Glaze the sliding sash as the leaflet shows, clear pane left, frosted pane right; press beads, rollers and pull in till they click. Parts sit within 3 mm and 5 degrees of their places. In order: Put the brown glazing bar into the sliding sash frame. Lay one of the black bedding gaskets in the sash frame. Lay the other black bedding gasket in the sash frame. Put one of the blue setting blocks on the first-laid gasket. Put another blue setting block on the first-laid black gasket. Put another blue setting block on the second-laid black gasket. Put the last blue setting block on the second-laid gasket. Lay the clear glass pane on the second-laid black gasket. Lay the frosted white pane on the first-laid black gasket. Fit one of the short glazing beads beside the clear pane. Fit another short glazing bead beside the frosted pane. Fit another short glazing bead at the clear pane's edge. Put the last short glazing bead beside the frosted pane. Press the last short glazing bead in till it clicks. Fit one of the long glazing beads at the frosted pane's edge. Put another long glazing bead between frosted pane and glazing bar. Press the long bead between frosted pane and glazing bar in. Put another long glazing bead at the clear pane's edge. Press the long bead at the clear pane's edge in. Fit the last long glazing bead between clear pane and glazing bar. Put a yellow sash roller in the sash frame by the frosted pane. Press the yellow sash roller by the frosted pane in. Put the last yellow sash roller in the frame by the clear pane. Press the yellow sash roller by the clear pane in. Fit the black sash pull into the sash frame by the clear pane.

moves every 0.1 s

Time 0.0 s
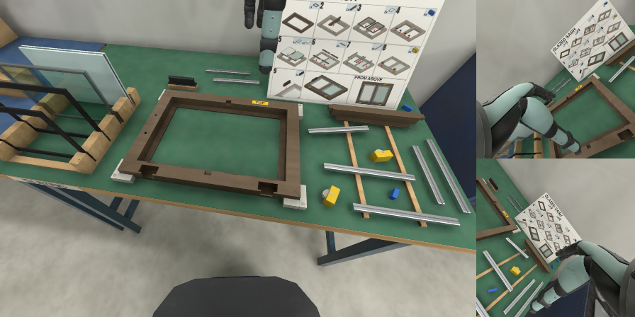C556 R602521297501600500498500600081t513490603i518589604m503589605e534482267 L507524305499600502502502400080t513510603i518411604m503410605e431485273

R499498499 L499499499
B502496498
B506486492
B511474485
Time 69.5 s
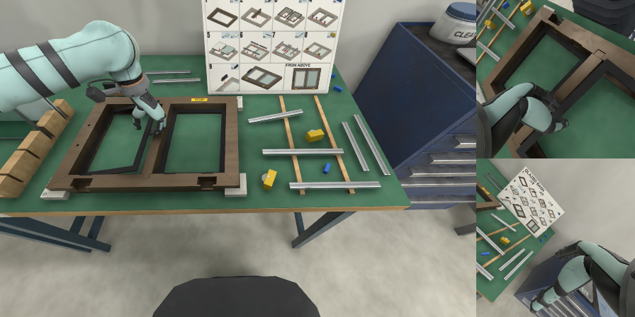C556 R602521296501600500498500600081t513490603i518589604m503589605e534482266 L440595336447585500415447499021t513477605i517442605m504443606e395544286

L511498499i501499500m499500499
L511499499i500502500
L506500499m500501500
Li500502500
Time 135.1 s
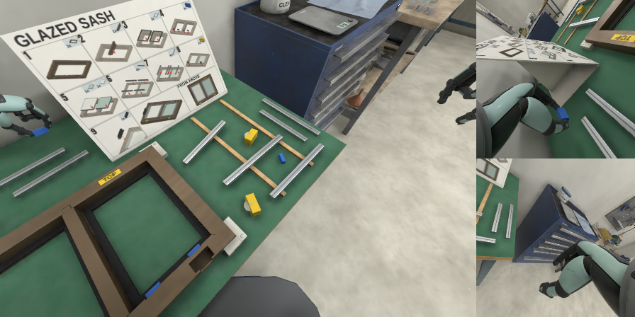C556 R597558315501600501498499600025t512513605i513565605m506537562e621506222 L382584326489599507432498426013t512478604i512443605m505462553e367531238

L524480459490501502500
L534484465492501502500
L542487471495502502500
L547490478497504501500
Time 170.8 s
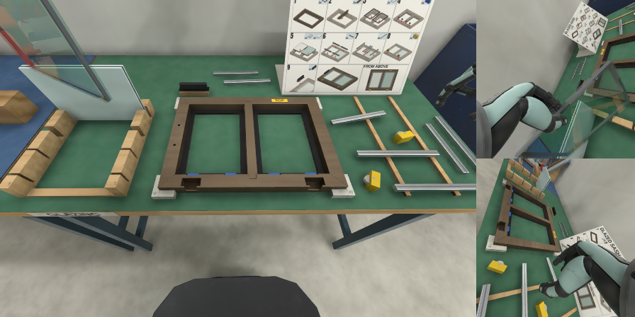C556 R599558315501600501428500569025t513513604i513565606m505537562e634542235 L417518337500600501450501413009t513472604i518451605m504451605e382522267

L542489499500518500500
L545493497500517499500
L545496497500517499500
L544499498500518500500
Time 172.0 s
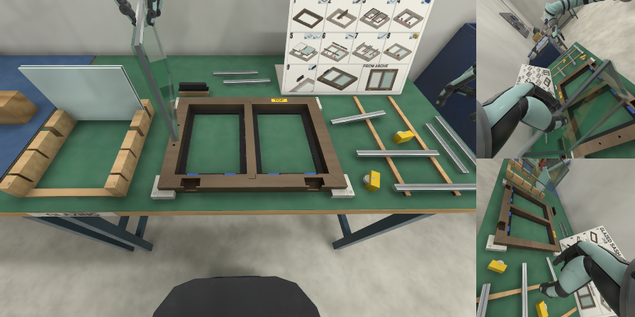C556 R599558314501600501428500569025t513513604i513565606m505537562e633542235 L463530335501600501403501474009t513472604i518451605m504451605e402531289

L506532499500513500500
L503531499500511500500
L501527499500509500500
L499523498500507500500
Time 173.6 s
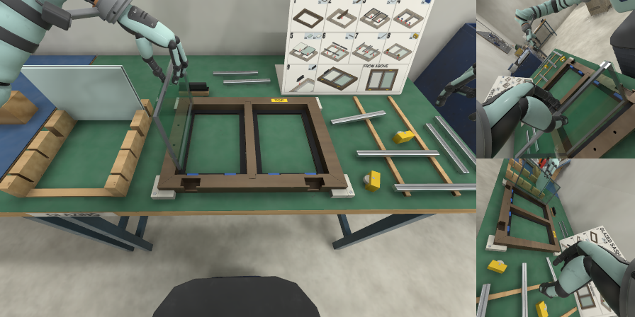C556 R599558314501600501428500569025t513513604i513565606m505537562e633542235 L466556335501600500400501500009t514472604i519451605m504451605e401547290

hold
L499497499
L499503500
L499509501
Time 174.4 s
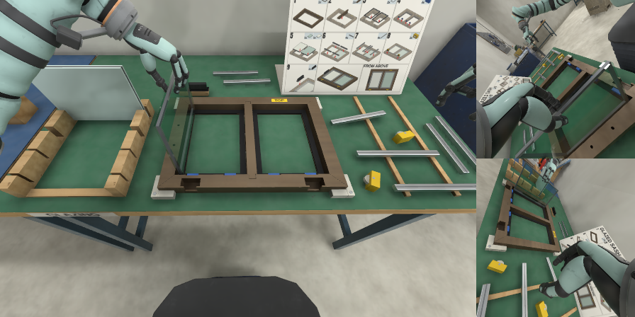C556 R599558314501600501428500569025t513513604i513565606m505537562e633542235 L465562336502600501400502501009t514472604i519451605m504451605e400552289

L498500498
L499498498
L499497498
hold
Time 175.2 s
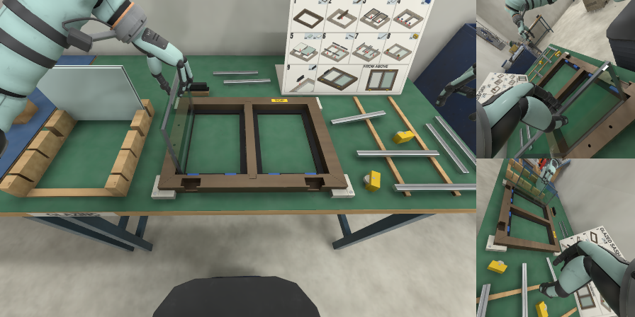C556 R599558314501600501428500569025t513513604i513565606m505537562e633542235 L466564337497600500400497501008t514472604i518451605m504451605e403551291

L524502498500500516500
L525504498500500517500
L524505498500500517500
L523507497500500517500
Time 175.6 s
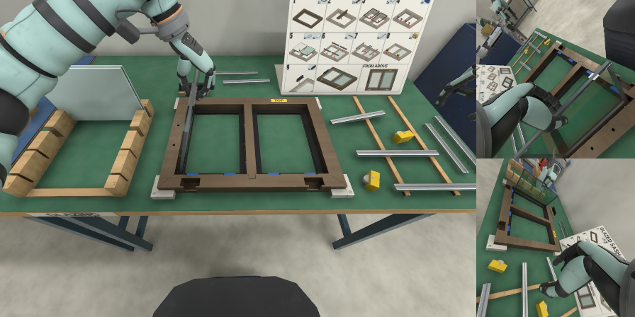C556 R599558315501600501428500569025t513513604i513565606m505537562e633542235 L478567337469595500405469501008t514472604i518451605m504451605e416543297

L523509497500500517500
L522511498500500517500
L520512499501500517500
L519512499501500517500
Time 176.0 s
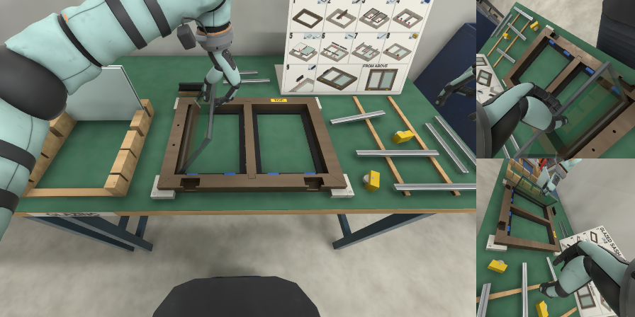C556 R599558315501600501428500569025t513513604i513565606m505537562e633542235 L487571336445584500416445501008t514472604i518451605m504451605e432537301

L519513499500500517500
L520517500500500517500
L522520500501500516500t502482493i498514494
L520525500501501513500
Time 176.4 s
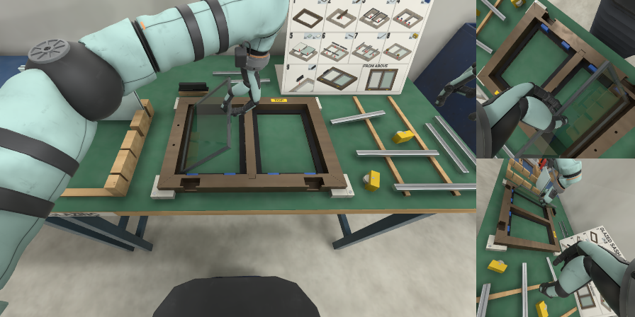C556 R599558315501600501428500569025t513513604i513565606m505537562e633542235 L497579337426567499433426501008t514472604i518451605m504451605e453537300

L517527499501501509500
L512526499501500500500
L507523499500500492500
L502515498500500490500t502485495m500509496
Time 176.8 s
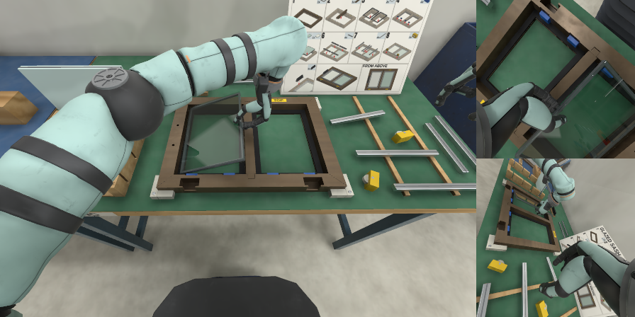C556 R598558315501600501428500569025t513513604i513565606m505537562e632542235 L502591337424565499435424501008t514470603i517449606m504448606e461544298

L499507498501500491500
Lt502488496m500512494
hold
L498499498500500498500
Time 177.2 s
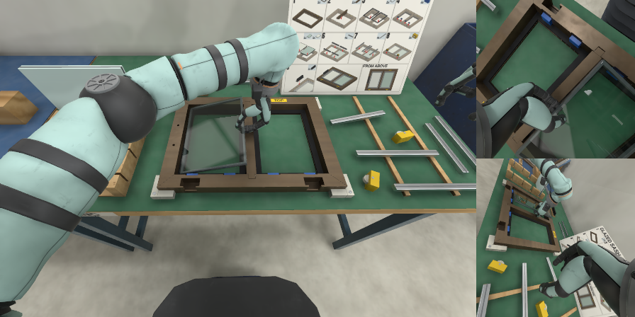C556 R599558315501600501428500569025t513513604i513565606m505537562e633542235 L503593337428569500431428500009t513469603i516448606m504448607e458546299

hold
hold
L496498496501500495500t502491498i500514496m500509496
L494497494501500491500t501497500i500505499m500503499
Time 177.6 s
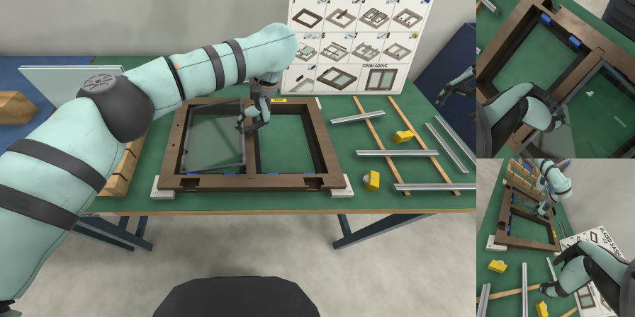C556 R599558315501600501428500569025t513513604i513565606m505537562e632542235 L502594337430571500429430500009t513469603i517447606m503448607e455546300

L493496495501500490500t500501500i500500499m500499500
L493496497500500491500t501500500i500501499m500501499
L494497498500499492500t500502500i500502499m500501499
L496496498500499494500t500502500i500502499m500501499
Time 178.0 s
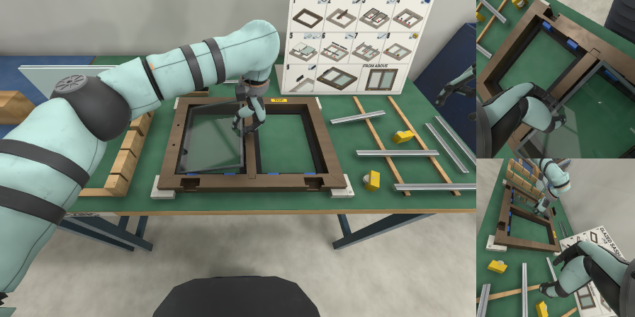C556 R599558314501600501428500569025t513513604i513565606m505537562e633542235 L501593336439579501421439500014t513470603i517442607m503444608e447548301

L497496498500500497500t500506500i499500499m501498498
Lt500514501i500494498m501492497
Lt500515501m501492497
L499497499t500509501i501496498
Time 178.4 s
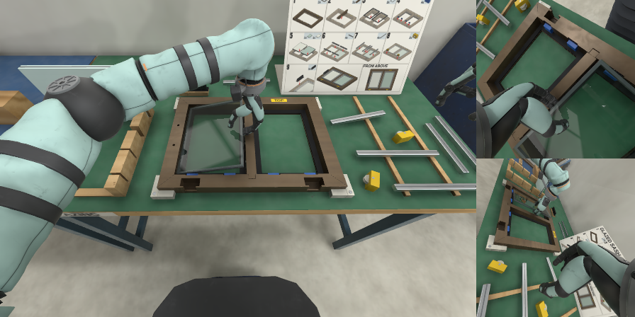C556 R599558314501600501428500569025t513513604i513565606m505537562e633542235 L500593335441581501419441500032t513481604i516436605m504437605e445548301

Lt500502501i502500499m500498498
Lm499501499
Li501504499m499502499
L500498499i500505500m499503500
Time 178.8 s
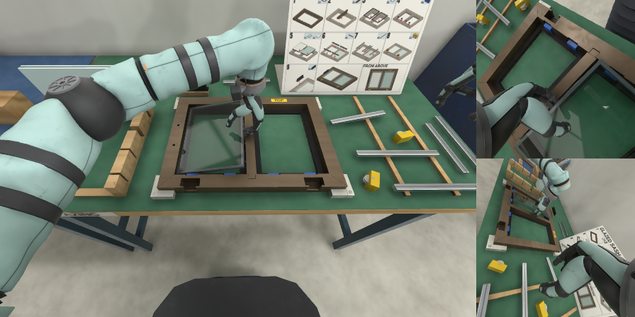C556 R599558314501600501428500569025t513513604i513565606m505537562e633542235 L500593336441581501419441500036t513483605i518435604m503434604e445548301

L499498500i500505500m500504500
Li500505500m500504500
Li500505500m500504500
Li500505500m500504500
Li500505500m500504500
hold
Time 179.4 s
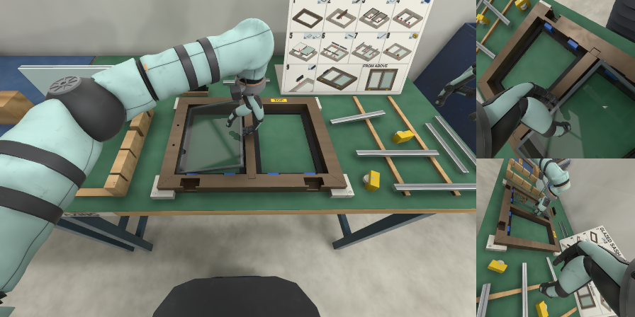C556 R599558314501600501428500569025t513513604i513565606m505537562e633542235 L500593336441581501419441500032t513483605i518438605m503438605e445548301

hold
L499497500m500503499
Li499504499
hold
hold
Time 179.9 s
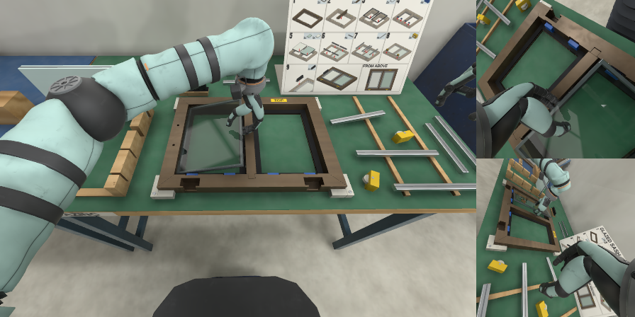C556 R599558315501600501428500569025t513513604i513565606m505537562e633542235 L500593336441581501419441500031t513483605i518439605m503438605e445548301

L499498501
L499497503
L501497503500500499500
L503498501500500498500i500503500
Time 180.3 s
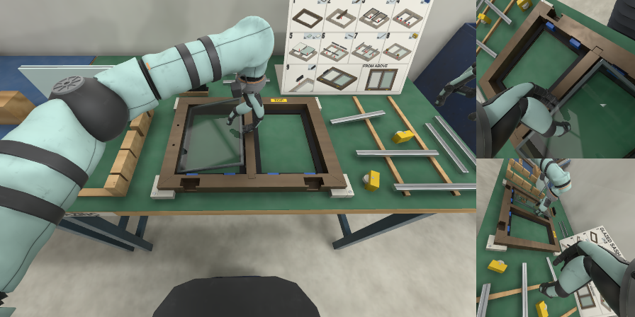C556 R599558315501600501428500569025t513513604i513565606m505537562e633542235 L501593338441581500419441500031t513483605i518439605m503439605e447548301

L507498500m500502500
L510497499
L509494498501500497500
L505492498501500496500i500498500m500499500
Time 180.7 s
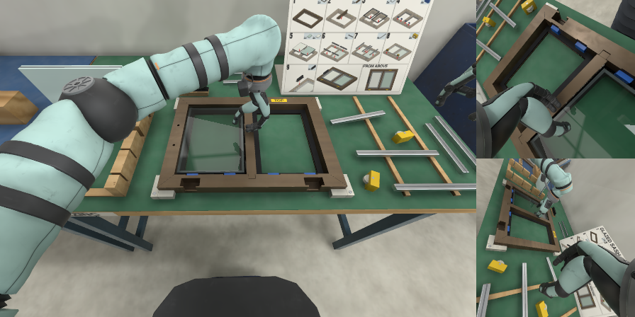C556 R599558315501600501428500569025t513513604i513565606m505537562e633542235 L505592338443582501418443500029t513483605i518441605m503441605e450548301

L501494498500500497500m500498500
Li500497500
hold
hold
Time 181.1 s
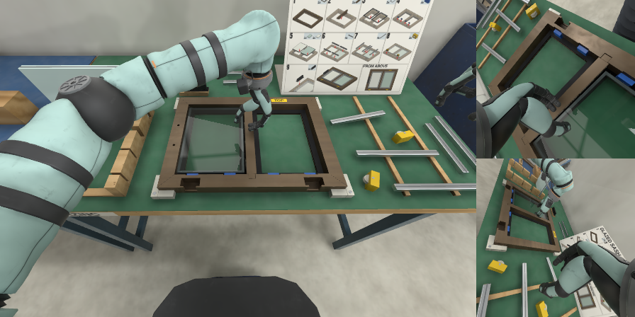C556 R599558315501600501428500569025t513513604i513565606m505537562e633542235 L505591338446584500416446500031t513483605i518439605m503439605e449548301

L497491496500500499500
L493484491500500496500
L486489480501500491500
L479497468501500485500
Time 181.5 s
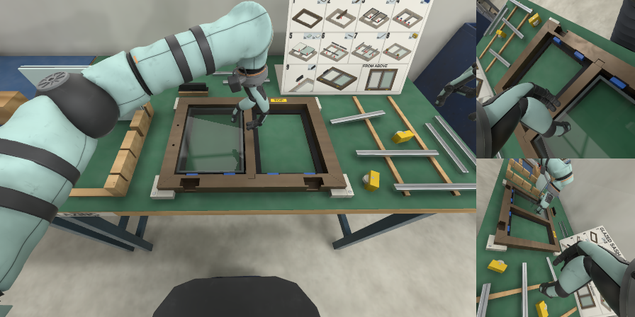C556 R599558315501600501428500569025t513513604i513565606m505537562e632542235 L504588335449586501414449500031t513483605i518438605m503439605e440547302

L473502461500500483500e439526492
L471504460499501483500
L475505463499500484500
L481505467499500485500
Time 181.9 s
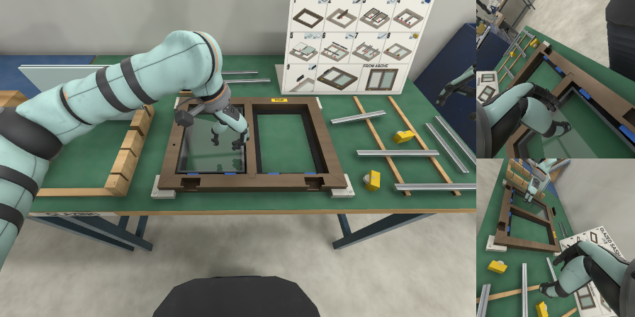C556 R599558315501600501428500569025t513513604i513565606m505537562e633542235 L492589317476597503403476499031t513483605i518438605m503439605e414559296

L486504474499500489500
L489502482499500493500
L493500490
hold
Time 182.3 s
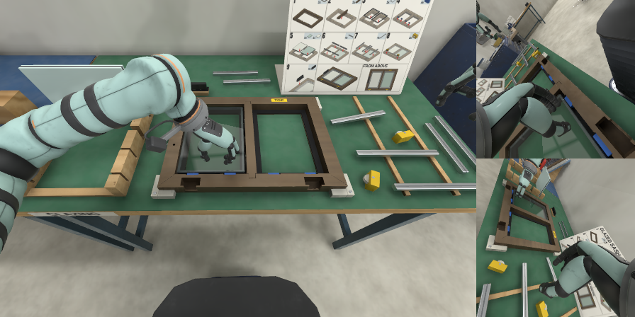C556 R599558315501600501428500569025t513513604i513565606m505537562e633542235 L488591310487599503401487500031t513483605i518438605m503439605e404564290

hold
hold
hold
hold
L499499499
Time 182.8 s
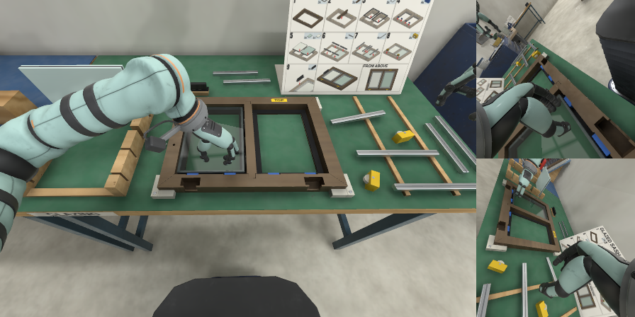C556 R599558315501600501428500569025t513513604i513565606m505537562e633542235 L488591309487599502401487500031t513483605i518438605m503439605e404564290

L499499500
hold
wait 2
Lt504499500i500497500m500499500
Lt523488498i501483500m500489503
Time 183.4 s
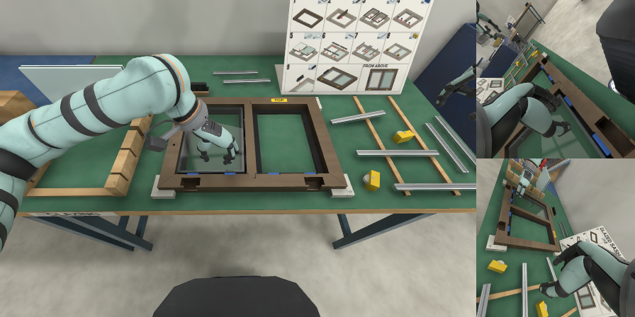C556 R599558315501600501428500569025t513513604i513565606m505537562e633542235 L488591310487599502401487500031t513483605i518438605m503439605e404564290

Lt540470488i502465494m500470502
Lt540454474i504451481m500450493
Lt520446463m500446479
Lt498455467
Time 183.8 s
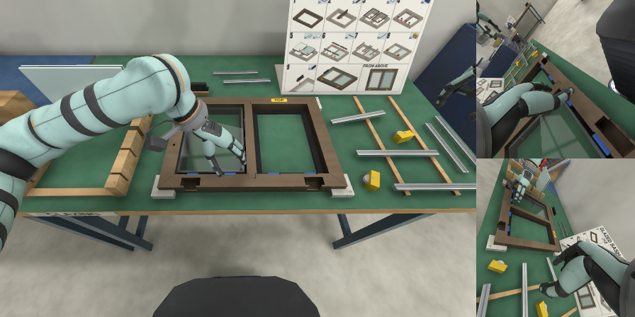C556 R599558315501600501428500569025t513513604i513565606m505537562e633542235 L488591310487599502401487500039t557450590i520397596m503400605e404564290

Lt488472478i501492493
Lt491488492i501498498m500496496
Lt495500503i501505504m500516511
Lt493509512i502511509m501564515
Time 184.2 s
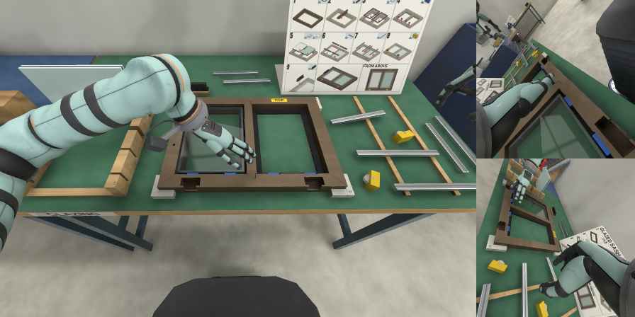C556 R599558315501600501428500569025t513513604i513565606m505537562e633542235 L488591310487599502401487500021t550415564i522385587m503377591e404564290

Lt486515515i502521514m501589485
Lt481515512m501572455
Lt485511505m501534454
Li500506503m500506476
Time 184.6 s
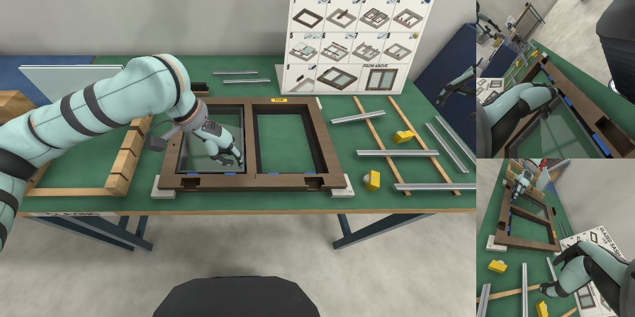C556 R599558315501600501428500569025t513513604i513565606m505537562e633542235 L488591310487599502401487500000t533429579i524404600m504465570e404564290

hold
Lt499503501m500499495
L499502499500500499500
L498507498t500502501
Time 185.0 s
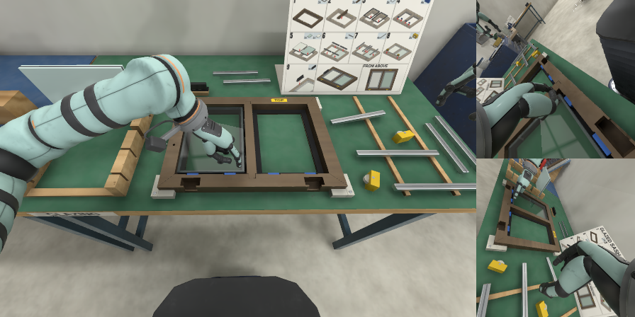C556 R599558315501600501428500569025t513513604i513565606m505537562e633542235 L488592310488599502401488500000t528434579i524408602m505466555e404565290

L497510498t499501500
L497511499
L498509498
L499507497
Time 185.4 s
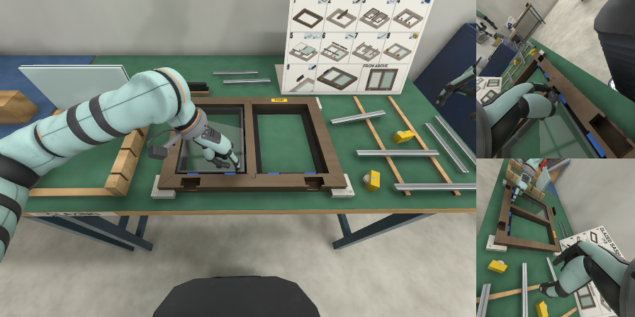C556 R599558315501600501428500569025t513513604i513565606m505537562e633542235 L487596309488599502401488500000t527435579i524408602m505466554e403568288

L499504497
L499503498
L499503499
L499503499
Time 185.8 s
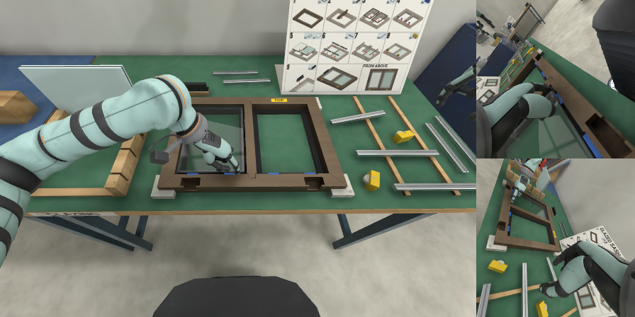C556 R599558315501600501428500569025t513513604i513565606m505537562e633542235 L487599309488599502401488500000t527435579i524408602m505466554e403570288

L499503500
L499501501
L499499501
L499498502e503504499
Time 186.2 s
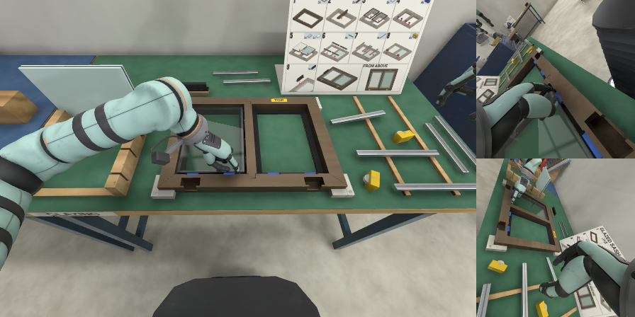C556 R599558315501600501428500569025t513513604i513565606m505537562e633542235 L487600309488599502401488500000t527435579i525408602m505466554e403571288

L500498501e503504500
L502498500
L502498500i498500500
L502498500i498499500
